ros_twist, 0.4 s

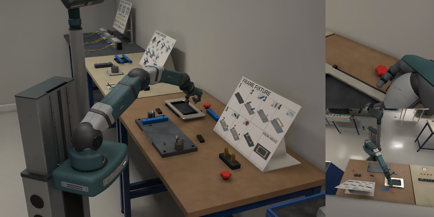R 244 785 61, -31 33 -89, 73 68 0, 21, tips 15 22 124, 15 72 125, 7 44 74. Base. Camera 753 -1079 807, -32 87 -38, 94 34 0

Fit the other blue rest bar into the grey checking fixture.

twist: {linear: {x: 0.003, y: -0.001, z: -0.002}, angular: {x: 0.00, y: 0.00, z: 0.00}}
gripper: {position: 0.021}
thumb: {thumb_x: 0.000, thumb_y: 0.000, thumb_z: 0.000}
index: {index_x: 0.000, index_y: 0.000, index_z: 0.000}
middle: {middle_x: 0.000, middle_y: 0.000, middle_z: 0.000}
cmd_vel: {linear: {x: 0.107, y: -0.004}, angular: {z: -0.180}}
